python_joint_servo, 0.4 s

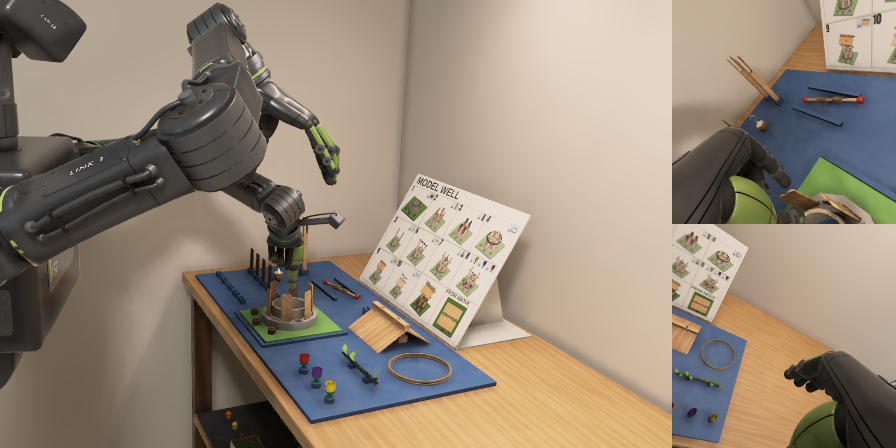R joints 116 15 -72 99 -98 106 -99, 426 9 393, 0 0 -100, 100 0 0, 96, tips 15 -12 123, 21 106 124, 4 106 125, -13 107 122, -28 104 102. L joints 91 56 -105 104 55 -103 130, 476 387 89, 2 7 -100, -16 -98 -8, 10, tips 15 -29 125, 15 -65 125, 7 -44 74, -10 -41 65, -22 -40 58. Torso joints 409. Base. Camera 330 -1023 601, 16 95 -26, 99 -15 4
right.servo_j([2.027, 0.266, -1.264, 1.735, -1.716, 1.850, -1.722])
right.gripper.move(0.096)
right.move_thumb(0.015, -0.012, 0.123)
right.move_index(0.021, 0.106, 0.124)
right.move_middle(0.004, 0.106, 0.125)
right.move_ring(-0.013, 0.107, 0.122)
right.move_little(-0.028, 0.104, 0.102)
left.servo_j([1.594, 0.971, -1.830, 1.813, 0.967, -1.802, 2.261])
left.gripper.move(0.010)
left.move_thumb(0.015, -0.029, 0.125)
left.move_index(0.015, -0.065, 0.125)
left.move_middle(0.007, -0.044, 0.074)
left.move_ring(-0.010, -0.041, 0.065)
left.move_little(-0.022, -0.040, 0.058)
torso.move(0.409)
base.move(0.000, 0.000, 0.000)

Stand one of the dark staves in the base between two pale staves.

left.servo_j([1.623, 0.984, -1.812, 1.829, 0.979, -1.825, 2.227])
left.gripper.move(0.012)
left.move_thumb(0.015, -0.028, 0.124)
left.move_index(0.015, -0.066, 0.125)
left.move_little(-0.021, -0.039, 0.059)
